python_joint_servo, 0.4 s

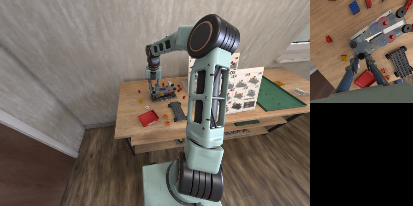R joints 18 37 35 87 -23 62 -147, 573 52 101, 1 0 -100, -20 -98 0, 23. Torso joints 230. Base. Head -8 48. Camera -2 124 604, 66 -9 -74, -14 -99 0
arm.servo_j([0.321, 0.652, 0.615, 1.525, -0.409, 1.090, -2.557])
arm.gripper.move(0.023)
torso.move(0.230)
base.move(0.000, 0.000, 0.000)
head.move(-0.138, 0.836)

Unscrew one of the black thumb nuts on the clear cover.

arm.servo_j([0.419, 0.699, 0.772, 1.526, -0.520, 1.124, -3.008])
arm.gripper.move(0.010)
head.move(-0.136, 0.834)
